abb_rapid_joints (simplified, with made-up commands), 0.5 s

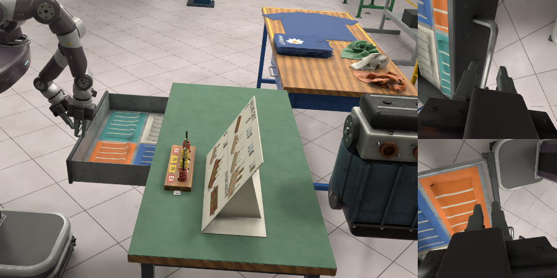R joints -20 43 34 89 7 21 104, 377 -61 862, -14 0 -99, -99 0 14, 17. L joints -5 59 66 94 3 -72 -87, 284 179 765, 54 0 -84, -84 0 -54, 36. Torso joints 798. Base. Camera 862 -1528 1732, 0 86 -51, 100 3 6
T_ROB_R: MoveAbsJ [-20.4,43.1,34.1,89.0,7.3,21.4,103.5], v10, fine, tool0;
T_ROB_R: g_MoveTo 17.4;
T_ROB_L: MoveAbsJ [-5.3,58.7,66.2,94.4,3.0,-72.1,-86.7], v10, fine, tool0;
T_ROB_L: g_MoveTo 36.4;
Set_torso [798.2];
Set_base [0.0,0.0,0.0];

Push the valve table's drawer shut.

T_ROB_R: g_MoveTo 17.9;
T_ROB_L: MoveAbsJ [-5.0,62.5,64.3,89.7,2.8,-69.3,-87.0], v50, fine, tool0;
Set_base [-0.1,0.0,0.0];
